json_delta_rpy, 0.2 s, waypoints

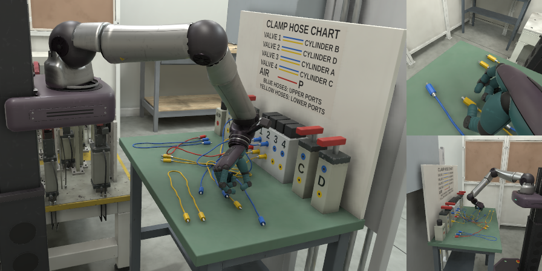R 428 -268 897, 7 -51 -86, -99 -13 0, 11, tips 17 28 106, 18 66 108, 6 43 74, -10 40 66, -21 39 59. Base. Camera -162 -1027 1393, 49 81 -33, 86 -50 7

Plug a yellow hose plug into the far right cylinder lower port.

{"arm": {"position": {"x": -2.7, "y": -1.8, "z": -11.7}, "rotation": {"roll": 0.1, "pitch": 0.0, "yaw": -2.1}, "thumb": {"thumb_x": 0.1, "thumb_y": -0.1, "thumb_z": 0.0}, "index": {"index_x": 0.0, "index_y": -0.3, "index_z": 0.0}, "middle": {"middle_x": -0.3, "middle_y": 0.4, "middle_z": -0.3}, "ring": {"ring_x": 0.0, "ring_y": 0.1, "ring_z": -0.5}, "little": {"little_x": 0.2, "little_y": 0.1, "little_z": -0.8}}, "base": {"forward": 0.1, "left": 0.1, "turn_left": 0.0}}
